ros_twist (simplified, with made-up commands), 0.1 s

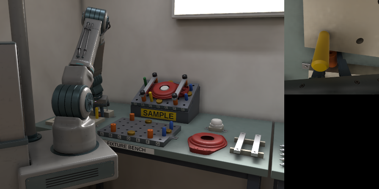R 305 491 17, 19 28 -94, -82 58 0, 23. Base. Camera -140 -925 455, 44 87 -22, 90 -45 0

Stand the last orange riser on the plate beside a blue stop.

twist: {linear: {x: 0.005, y: -0.009, z: 0.050}, angular: {x: 0.00, y: 0.00, z: 0.00}}
gripper: {position: 0.000}
cmd_vel: {linear: {x: 0.000, y: 0.000}, angular: {z: 0.00}}
